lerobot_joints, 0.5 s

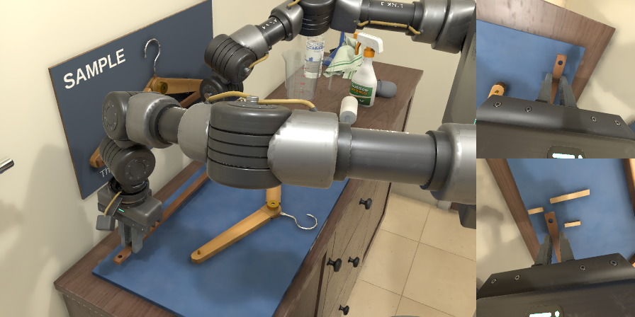R joints 97 0 -116 65 -68 11 79, 632 -66 48, 12 -2 -99, -97 21 -12, 15. L joints 95 15 -112 50 -70 13 26, 697 240 57, 12 -2 -99, 97 -21 12, 15. Torso joints 677. Camera 328 781 675, 23 -80 -56, -96 -27 0
{"right_j1.pos": 97.4, "right_j2.pos": -0.1, "right_j3.pos": -115.8, "right_j4.pos": 64.8, "right_j5.pos": -67.6, "right_j6.pos": 10.5, "right_j7.pos": 78.9, "right_grip.pos": 14, "left_j1.pos": 94.7, "left_j2.pos": 14.8, "left_j3.pos": -112.2, "left_j4.pos": 50.3, "left_j5.pos": -70.0, "left_j6.pos": 13.5, "left_j7.pos": 26.1, "left_grip.pos": 14, "t1.pos": 677.4}

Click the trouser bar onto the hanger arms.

{"right_j1.pos": 100.0, "right_j2.pos": 11.6, "right_j3.pos": -112.0, "right_j4.pos": 93.4, "right_j5.pos": -71.0, "right_j6.pos": 3.7, "right_j7.pos": 92.7, "right_grip.pos": 0, "left_j1.pos": 97.3, "left_j2.pos": 22.9, "left_j3.pos": -108.4, "left_j4.pos": 82.7, "left_j5.pos": -70.8, "left_j6.pos": 5.5, "left_j7.pos": 49.4, "left_grip.pos": 0, "t1.pos": 676.7}
